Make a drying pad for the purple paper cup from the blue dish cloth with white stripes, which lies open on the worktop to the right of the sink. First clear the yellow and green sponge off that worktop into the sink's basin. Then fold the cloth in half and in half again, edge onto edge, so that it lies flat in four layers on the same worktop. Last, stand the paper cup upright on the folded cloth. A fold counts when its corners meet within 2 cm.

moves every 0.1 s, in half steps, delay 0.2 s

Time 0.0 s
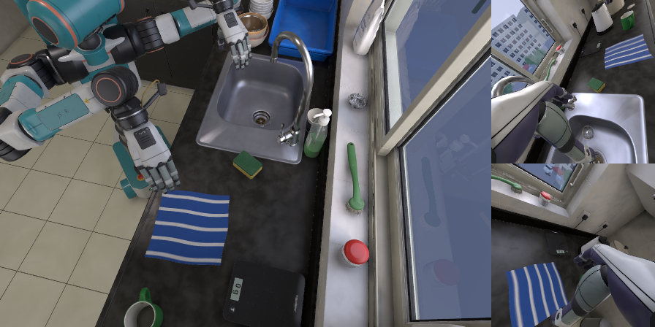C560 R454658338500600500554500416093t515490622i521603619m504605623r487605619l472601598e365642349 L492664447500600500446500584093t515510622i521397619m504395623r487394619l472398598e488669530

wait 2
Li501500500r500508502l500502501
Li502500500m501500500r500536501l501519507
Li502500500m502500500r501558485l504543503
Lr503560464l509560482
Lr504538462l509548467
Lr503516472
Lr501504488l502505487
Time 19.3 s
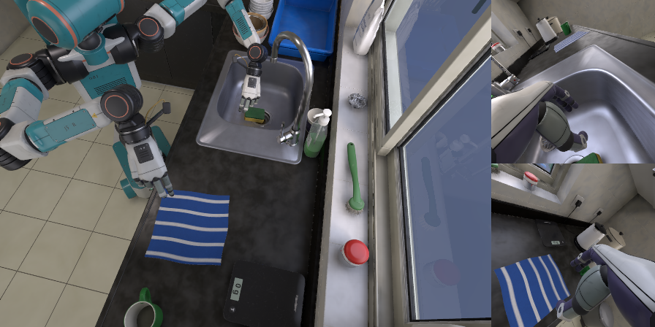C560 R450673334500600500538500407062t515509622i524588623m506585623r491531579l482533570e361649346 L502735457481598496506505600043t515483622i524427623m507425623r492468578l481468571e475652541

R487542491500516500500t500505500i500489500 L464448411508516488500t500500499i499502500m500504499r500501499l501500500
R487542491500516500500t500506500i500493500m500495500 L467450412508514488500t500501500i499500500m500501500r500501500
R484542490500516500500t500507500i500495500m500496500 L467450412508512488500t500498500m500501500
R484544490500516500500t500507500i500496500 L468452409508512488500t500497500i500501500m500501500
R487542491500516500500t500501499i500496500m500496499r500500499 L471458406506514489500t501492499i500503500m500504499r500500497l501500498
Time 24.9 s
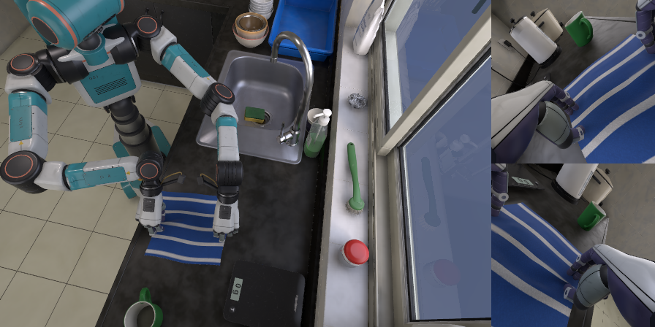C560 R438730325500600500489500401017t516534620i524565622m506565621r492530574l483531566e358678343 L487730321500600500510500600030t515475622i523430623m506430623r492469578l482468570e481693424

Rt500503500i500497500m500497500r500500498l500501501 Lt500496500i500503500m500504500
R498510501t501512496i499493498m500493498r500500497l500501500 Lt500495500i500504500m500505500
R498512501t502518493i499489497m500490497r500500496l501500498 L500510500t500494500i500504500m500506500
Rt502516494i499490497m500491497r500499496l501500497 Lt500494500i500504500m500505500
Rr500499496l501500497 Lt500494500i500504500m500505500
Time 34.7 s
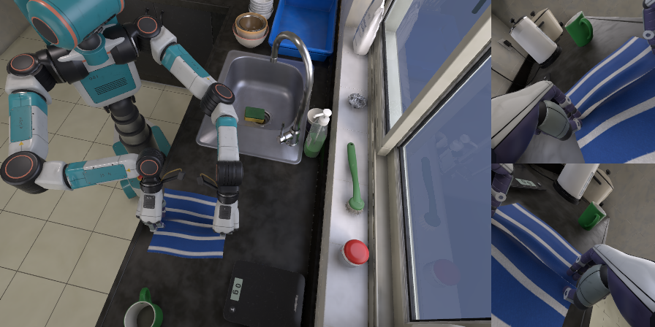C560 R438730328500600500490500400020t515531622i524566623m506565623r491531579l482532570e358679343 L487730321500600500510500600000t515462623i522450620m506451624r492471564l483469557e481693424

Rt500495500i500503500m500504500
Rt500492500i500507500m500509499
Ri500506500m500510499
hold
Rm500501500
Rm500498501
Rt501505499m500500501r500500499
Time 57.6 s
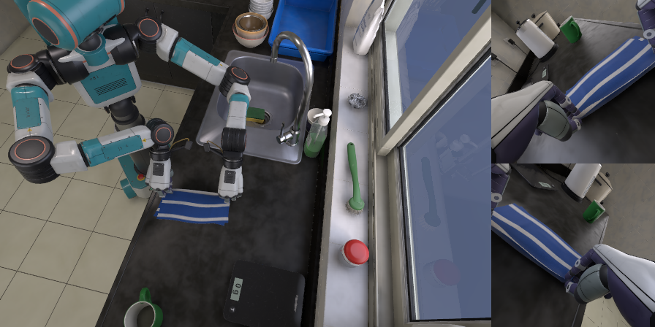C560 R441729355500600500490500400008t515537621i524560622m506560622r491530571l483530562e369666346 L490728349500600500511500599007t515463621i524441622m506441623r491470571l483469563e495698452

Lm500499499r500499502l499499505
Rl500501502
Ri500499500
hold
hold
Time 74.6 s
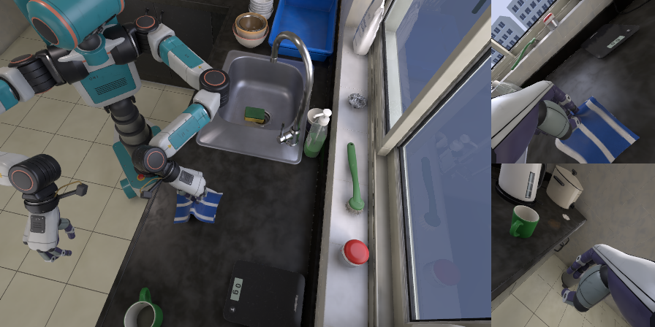C560 R389693299500600500490500400028t515526622i524569623m506570623r492531578l482532571e311648346 L467713340500600500402500518000t516457621i523443621m505447622r492472564l483469556e480669418

L550454493
L535468495
L520482495
L508492499
hold
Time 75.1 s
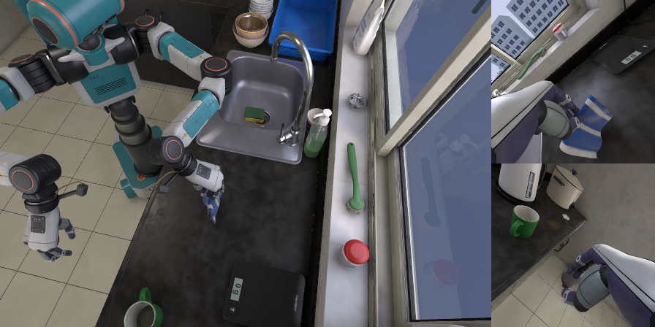C560 R389693299499600500490500400028t515526622i524569623m506570623r492531578l482532571e311648346 L480700338499600500402499518000t516457621i523443621m505447622r492472564l483469556e482661421

hold
hold
hold
hold
hold
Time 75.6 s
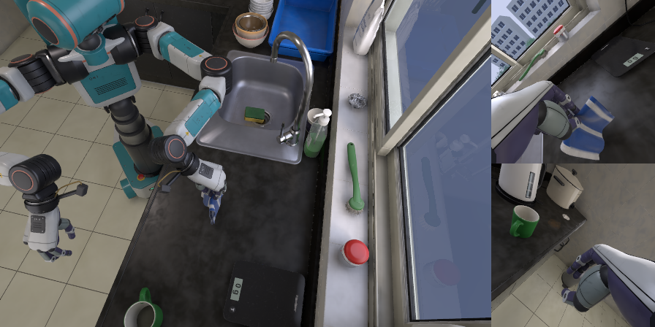C560 R389693299499600500490500400028t515526622i524569623m506570623r492531578l482532571e311648346 L481699338500600500402500518000t516457621i523443621m505447622r492472564l483469556e482661421

hold
hold
hold
hold
hold
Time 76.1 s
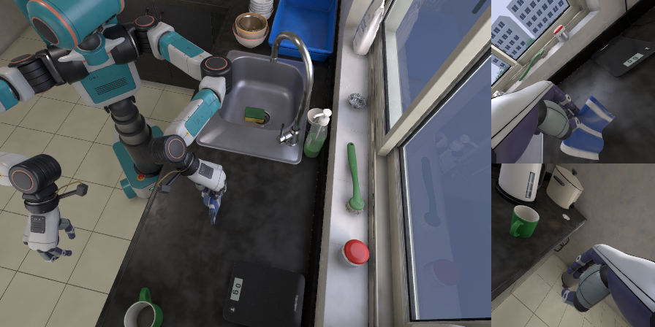C560 R389693299499600500490500400028t515526622i524569623m506570623r492531578l482532571e311648346 L481699338500600500402500518000t516457621i523443621m505447622r492472564l483469556e482661421

hold
hold
hold
L496506502500506500500
L492514501500512500500
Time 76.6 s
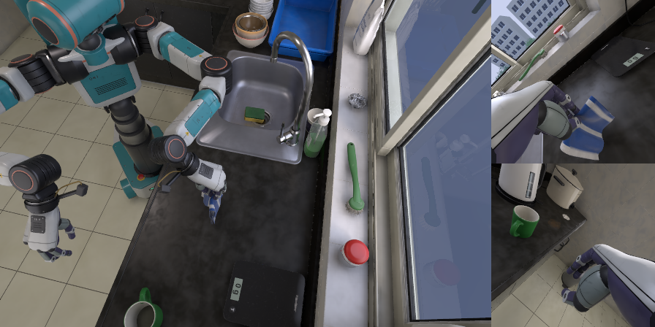C560 R389693299499600500490500400028t515526622i524569623m506570623r492531578l482532571e311648346 L481699338500600500402500518000t516457621i523443621m505447622r492472564l483469556e482661421

L486524502500520500500
L477530502500524500500
L458528504500520500500
L442520502498514501500e495506494
L434520504500510500500e490504487
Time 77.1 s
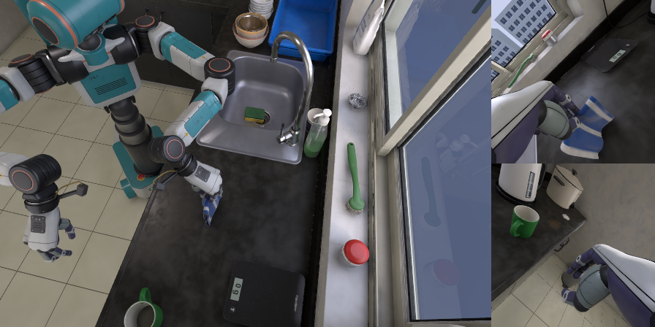C560 R389693299499600500490500400028t515526622i524569623m506570623r492531578l482532571e311648346 L477705338500600500406500533000t516457621i523443621m505448622r492472564l483469556e484664423

L434522505500506500500e485508482
L434528504
L435530503
L438536504
L443542504
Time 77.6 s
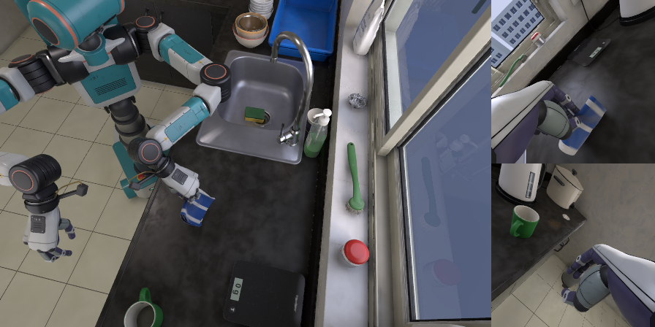C560 R389693299500600500490500400028t515526622i524569623m506570623r492531578l482532571e311648346 L457713339500600499408500539000t516457621i523443621m505448622r492472564l483469556e480668418

L447546504
L449544503
L453536503
L461530502e480512485
L472520502500502500500
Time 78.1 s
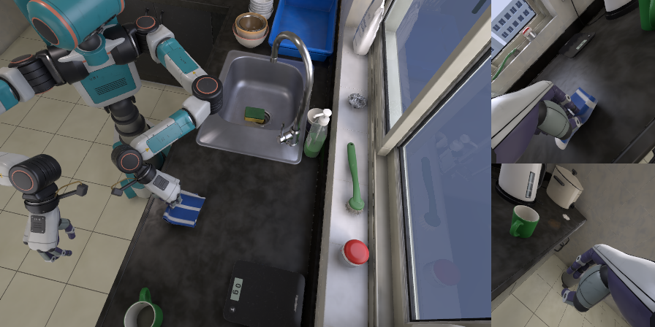C560 R389693299499600500490500400028t515526622i524569623m506570623r492531578l482532571e311648346 L442725340500600500408500539000t516457621i523443621m505448622r492472564l483469556e474675412

L483512501
L490506502
hold
hold
hold
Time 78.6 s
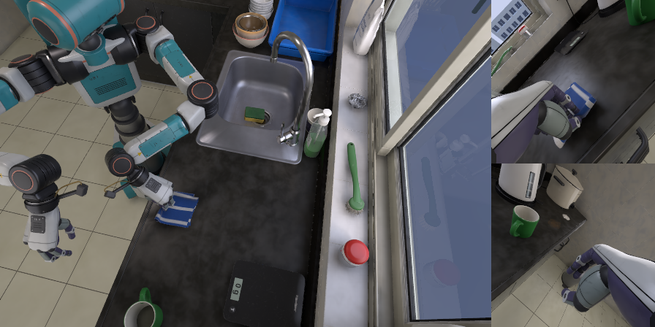C560 R389693299499600500490500400028t515526622i524569623m506570623r492531578l482532571e311648346 L438728340500600500408500539000t516457621i523443621m505448622r492472564l483469556e471676410

Lt503478488i499507498m500512493r499500500l500500502
Lt501492495i499500500m501501497r499500503l500499504
Lt499509500i500492501m500489500r499498510l500499511
Lt497516501i501490501m499486500r500499508l500500509
Lt497519502i501491501m500485501r500499505
Lt499511502m500493501r500499503l500500502
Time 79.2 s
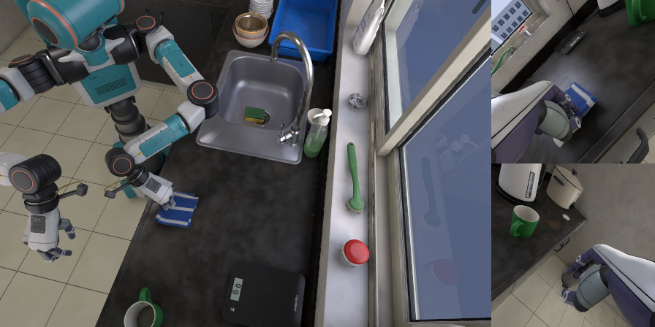C560 R389693299499600500490500400028t515526622i524569623m506570623r492531578l482532571e311648346 L438728340500600500408500540005t517460620i523438622m506441622r492471571l483468563e471676410

Lt500503500i500499500r500499503l500499502
Lt500499500m500501500r500499503l500499502
Ll500499504
hold
L496498500
L489498500
L481498502
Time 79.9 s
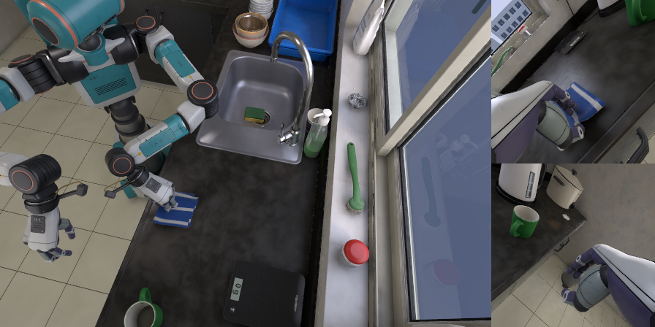C560 R389693299499600500490500400028t515526622i524569623m506570623r492531578l482532571e311648346 L438728340500600500408500539026t515473622i524432623m506432623r492469578l482468570e471676410

L470498502e483494488
L464486503e479472483
L466464502e482454484
L488450503500498500500e492442493
L528452505499494498500e513448509
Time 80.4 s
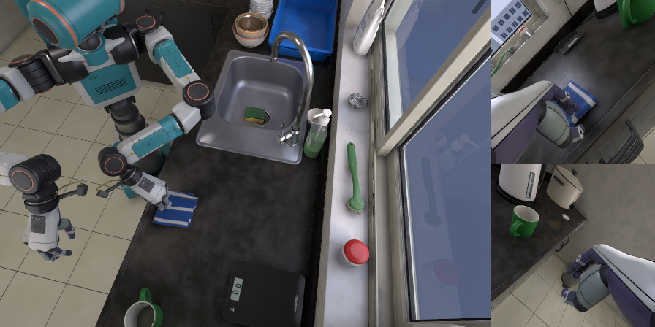C560 R389693299499600500490500400028t515526622i524569623m506570623r492531578l482532571e311648346 L431726340500600500408500539026t515473622i524432623m506432623r492469578l482468570e467671407

L567464507498492495500e533468525
L593486511499490494500e543486533
L603500510499488492500e549498540
L605504510498488490500e543500538
L596510509499490492500e538504536
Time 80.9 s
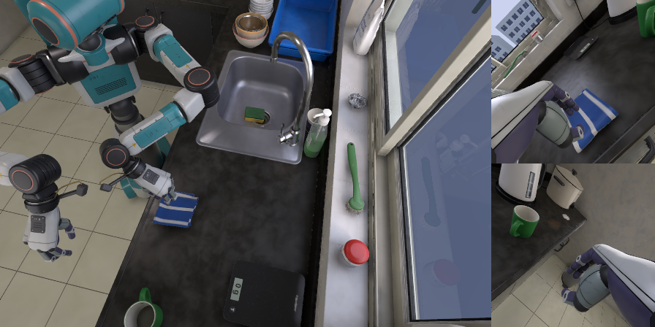C560 R389693299499600500490500400028t515526622i524569623m506570623r492531578l482532571e311648346 L443717342503600499406503534026t515473622i524432623m506432623r492469578l482468570e473663411

L583518504498494496500e532506532
L562520501
L540516497
L521510497
L509504500
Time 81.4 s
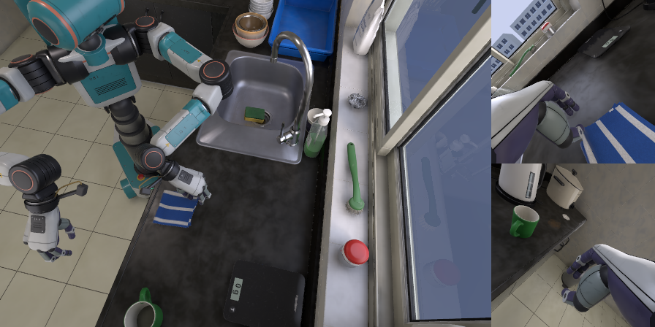C560 R389693299500600500490500400028t515526622i524569623m506570623r492531578l482532571e311648346 L467721343508600498404508527026t515473622i524432623m506432623r492469578l482468570e483664420

hold
hold
hold
L495500494
L491500484
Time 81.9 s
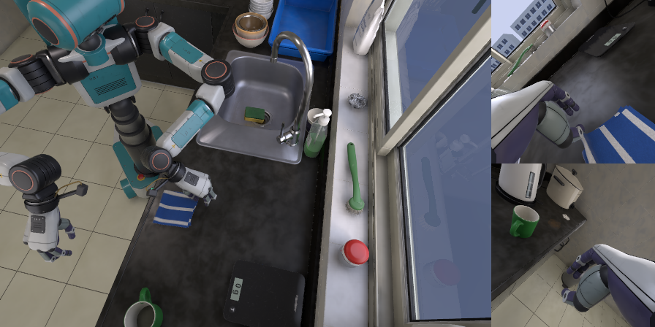C560 R389693299499600500490500400028t515526622i524569623m506570623r492531578l482532571e311648346 L470723343508600498404509527026t515473622i524432623m506432623r492469578l482468570e483665421

L487504471
L484510465
L489520481
L496524500
L499516512
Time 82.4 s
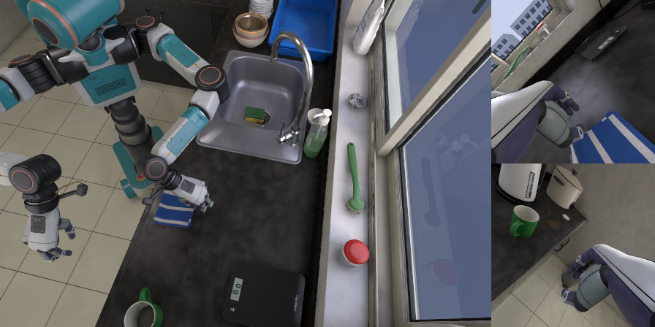C560 R389693299500600500490500400028t515526622i524569623m506570623r492531578l482532571e311648346 L467724336508600498404508527026t515473622i524432623m506432623r492469578l482468570e479667417

L499506518
L501502522
L503500521e512492512
L502500519
L502500519
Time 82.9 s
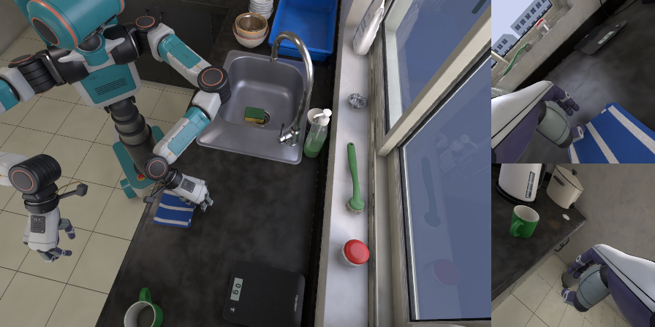C560 R389693299499600500490500400028t515526622i524569623m506570623r492531578l482532571e311648346 L467728341508600498404509527026t515473622i524432623m506432623r492469578l482468570e481668419

L502500514
L501500508
L500500504
hold
hold
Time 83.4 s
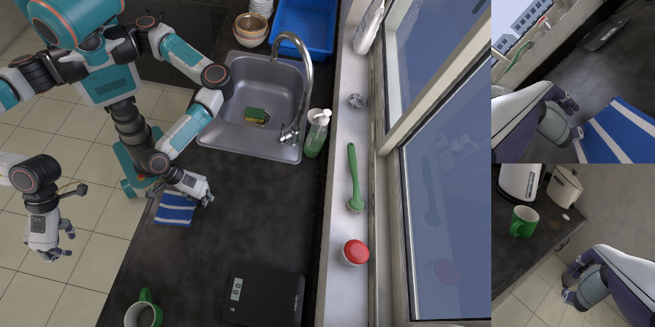C560 R389693299500600500490500400028t515526622i524569623m506570623r492531578l482532571e311648346 L467728344508600498404509527026t515473622i524432623m506432623r492469578l482468570e483668421

hold
L500498504
L499498507
L501498513
L501498517
L499494518
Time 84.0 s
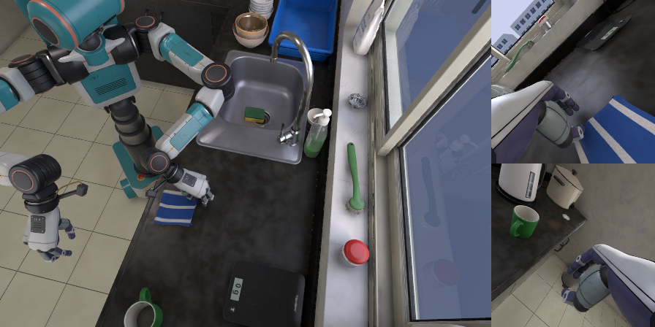C560 R389693299500600500490500400028t515526622i524569623m506570623r492531578l482532571e311648346 L468728345508600498404509527026t515473622i524432623m506432623r492469578l482468570e484668422

L500486515
L501470513
L500456509
L498460505
L500472504
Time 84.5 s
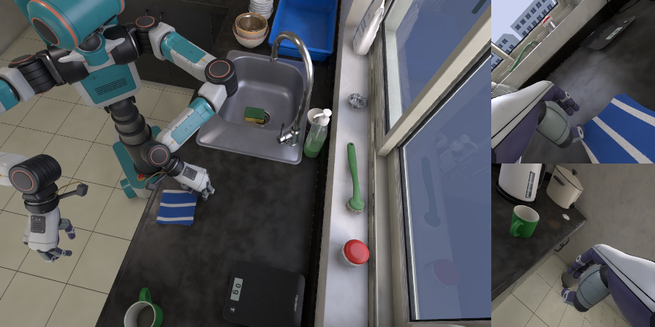C560 R389693299499600500490500400028t515526622i524569623m506570623r492531578l482532571e311648346 L468723349508600497404509527026t515473622i524432623m506432623r492469578l482468570e486666424

L501486502
hold
hold
L505516496e499502498
L508530490e495510494
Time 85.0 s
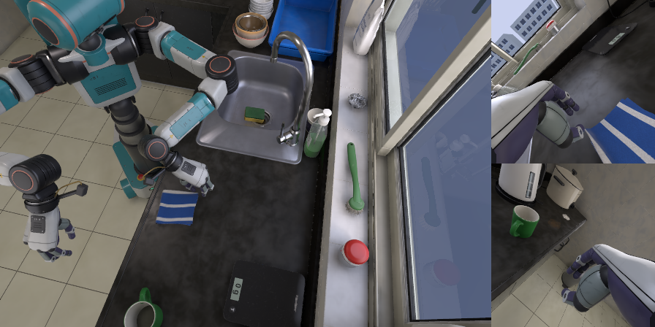C560 R389693299499600500490500400028t515526622i524569623m506570623r492531578l482532571e311648346 L468719349508600498404509527026t515473622i524432623m506432623r492469578l482468570e486664425

L507530490e495514494
L502524499
L501520502
L501516502
L500512504
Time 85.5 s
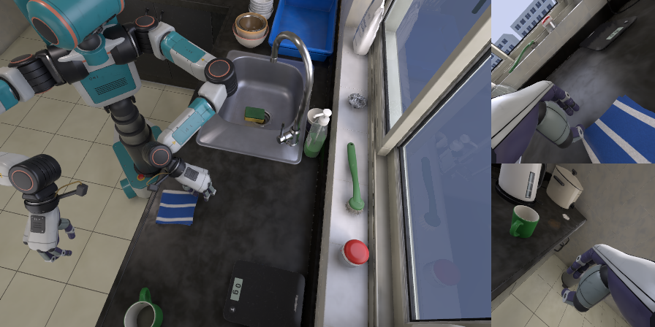C560 R389693299500600500490500400028t515526622i524569623m506570623r492531578l482532571e311648346 L469725348508600498404509527026t515473622i524432623m506432623r492469578l482468570e486666424

L501510506
L501510506
L500508504
hold
hold
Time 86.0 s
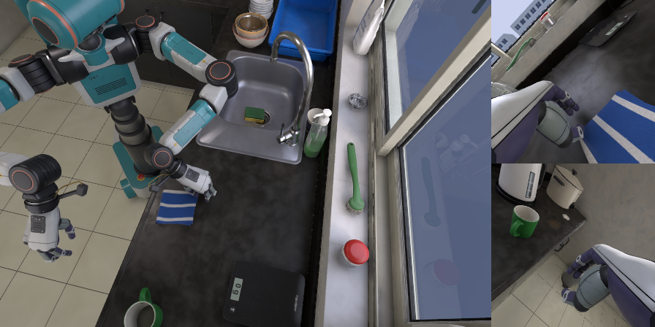C560 R389693299499600500490500400028t515526622i524569623m506570623r492531578l482532571e311648346 L469729349508600498404509527026t515473622i524432623m506432623r492469578l482468570e486668425

hold
hold
L501500502
L501502502
Lt500501501
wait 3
L496502502
L495502502
L493502503
L493500503
L495496504t500503500
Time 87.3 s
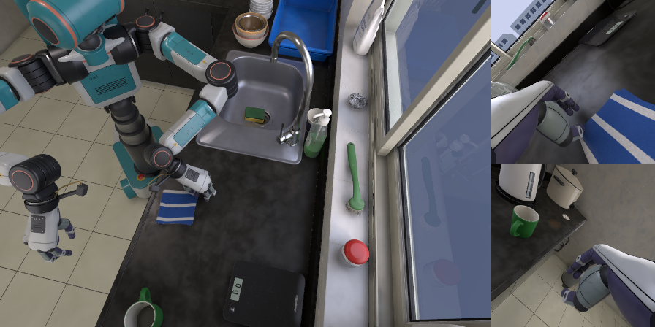C560 R389693299499600500490500400028t515526622i524569623m506570623r492531578l482532571e311648346 L469729349508600498404509527025t515472622i524432623m506432623r492469578l482468570e486669425

L498490505
L500476509
L501462513t500499500
L501454517t500499500e507468510
L501454517e508470512
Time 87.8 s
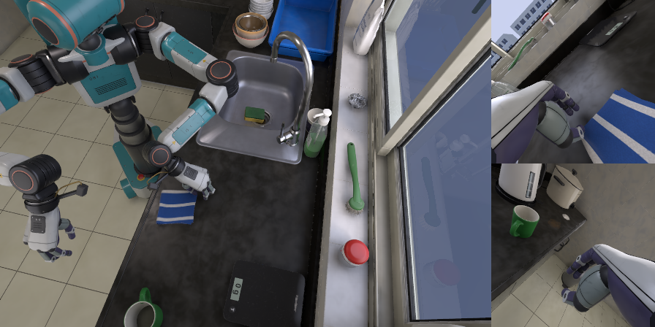C560 R389693299499600500490500400028t515526622i524569623m506570623r492531578l482532571e311648346 L468727351508600498404509527027t515474622i524432623m506432623r492469578l482468570e487668425

L500470511
hold
hold
hold
L484512503503508507500
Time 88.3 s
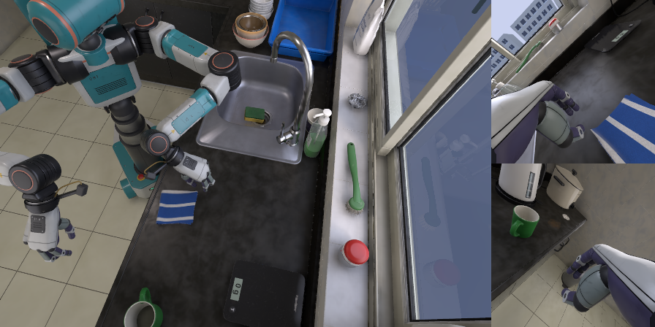C560 R389693299499600500490500400028t515526622i524569623m506570623r492531578l482532571e311648346 L468718354508600498404509527027t515473622i524432623m506432623r492469578l482468570e489662428

L470526507506518517500
L468530508506520519500
L475526507506516517500
L485522505505508511500
L494520505
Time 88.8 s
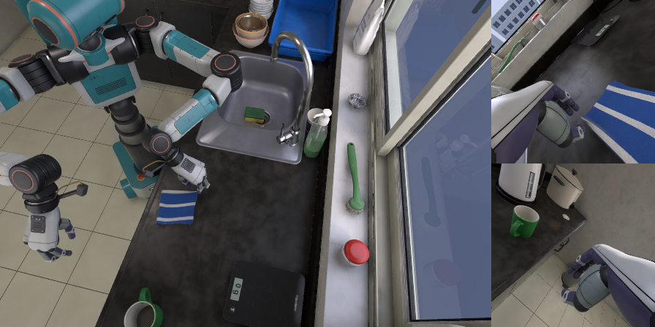C560 R389693299499600500490500400028t515526622i524569623m506570623r492531578l482532571e311648346 L462723355497600501408497538027t515473622i524432623m506432623r492469578l482468570e490665429

L497516503
L499512503
L501510502
L499510503
L496506502
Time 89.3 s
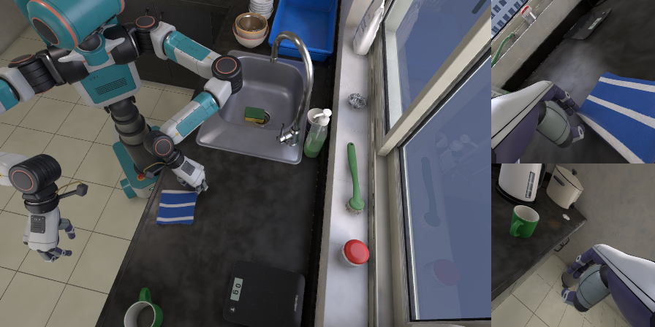C560 R389693299499600500490500400028t515526622i524569623m506570623r492531578l482532571e311648346 L461728356494600503409493540027t515473622i524432623m506432623r492469578l482468570e490668430

L493502503
L490500502
L492498501
L496482502e500484500
L499464503
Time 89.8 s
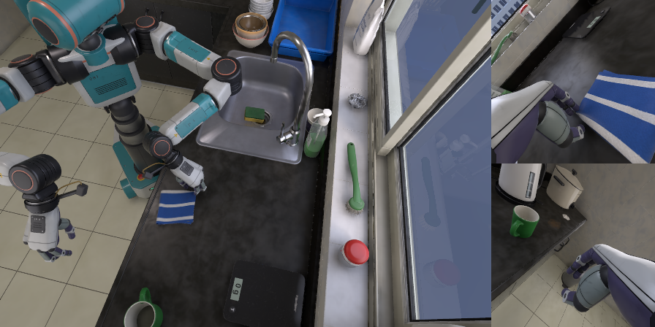C560 R389693299499600500490500400028t515526622i524569623m506570623r492531578l482532571e311648346 L459729356494600503409493540027t515473622i524432623m506432623r492469578l482468570e490669430

L502450504
L504450505
L502468504
hold
hold
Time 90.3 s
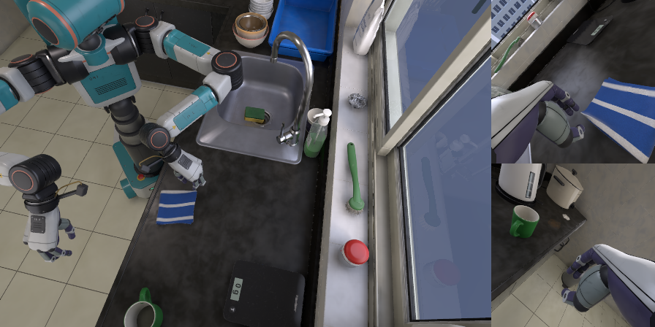C560 R389693299499600500490500400028t515526622i524569623m506570623r492531578l482532571e311648346 L460719357494600503409493540027t515473622i524432623m506432623r492469578l482468570e490664431

L500500500
hold
Lt500504501i500495501m500498501r500500501
Lt500515502i500483500m500489502r499496514l499499506
Lt500527501i499472498m499476502r497477535l497491521
Lt500528500i498471496m498470500r495445541l491462534
Lt500523498m498476498r496432525l491438523
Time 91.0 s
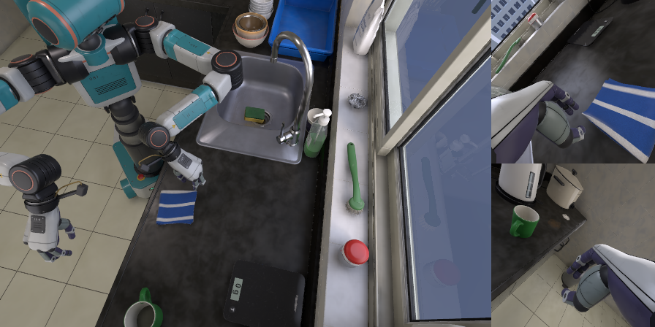C560 R389693299499600500490500400028t515526622i524569623m506570623r492531578l482532571e311648346 L459719357494600503409493540036t515478623i524426624m506428624r491468582l482467571e490664431

Lm498485498r499450506l491445508
Lr501478498l497467495
Lr501492498l500487495
L502498504t500499500i499501501m500501500r500500499l501499500
L506496517500498500500t500495500i499504502m500505500r500503499l501502501
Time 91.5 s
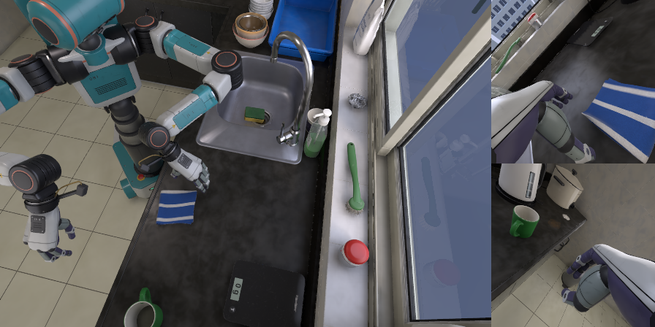C560 R389693299499600500490500400028t515526622i524569623m506570623r492531578l482532571e311648346 L459719357494600503409493540093t515510622i522397619m504395623r487397620l471402601e490664431

L512492536499492498500
L522488563499484498500t500496500i500504501m500504500r500503500
L528484586501480497500i500501500m501500500r500502500e531470559
L531480598501478497500t500488501i500506501m500502500e530464566
L534478601503476497500t500498500i501500500e529484570
